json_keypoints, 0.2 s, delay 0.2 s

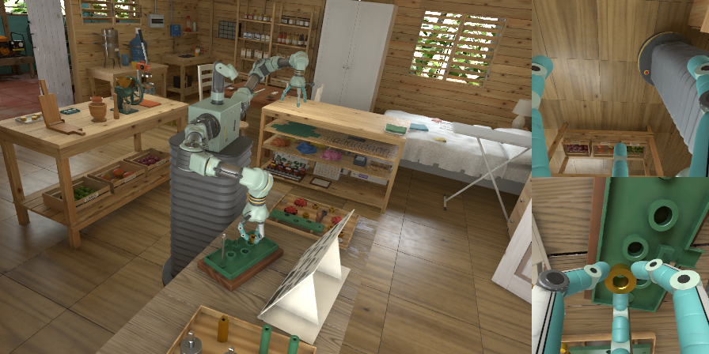R 455 -580 128, 0 0 -100, -76 65 0, 27, tips 0 -21 146, 19 11 146, -19 11 146. L 328 438 414, 0 0 -100, 44 -90 0, 142, tips 0 82 147, 71 -41 147, -71 -41 147. Base. Camera 762 -1639 910, -23 87 -43, 95 31 10
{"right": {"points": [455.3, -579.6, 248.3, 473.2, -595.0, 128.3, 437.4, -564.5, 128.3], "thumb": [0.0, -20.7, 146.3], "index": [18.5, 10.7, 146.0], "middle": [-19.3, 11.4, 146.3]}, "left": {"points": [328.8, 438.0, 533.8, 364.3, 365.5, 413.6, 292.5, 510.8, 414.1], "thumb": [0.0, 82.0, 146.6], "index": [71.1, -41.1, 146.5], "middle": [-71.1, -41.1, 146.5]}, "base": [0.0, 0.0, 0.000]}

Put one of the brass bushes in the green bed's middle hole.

{"right": {"points": [440.8, -580.9, 240.6, 453.0, -591.1, 120.6, 428.2, -570.7, 120.6], "thumb": [0.0, -3.9, 138.4], "index": [-1.3, -0.3, 135.1], "middle": [0.7, -2.5, 134.4]}, "left": {"points": [329.4, 438.3, 533.6, 364.8, 365.8, 413.3, 292.9, 511.1, 413.8]}}
